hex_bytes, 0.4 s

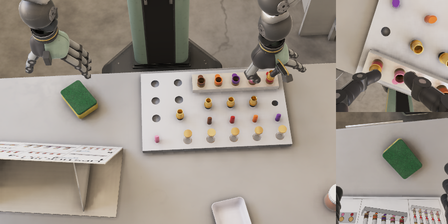R -301 1179 739, 0 100 0, 100 0 3, 126, tips 0 -75 145, 23 74 147, 0 74 147, -23 74 147. L 236 1250 751, 5 100 2, -93 5 -35, 28, tips 0 24 145, 23 -96 135, 0 -22 147, -23 -96 134. Base. Camera 2255, -2 89 46, 100 2 0

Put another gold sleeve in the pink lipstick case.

7FC7FB8038008008000008008008008008008008008008008008008009229C591780680A982C588008008008007E77ED8008008008007E27E7800800800
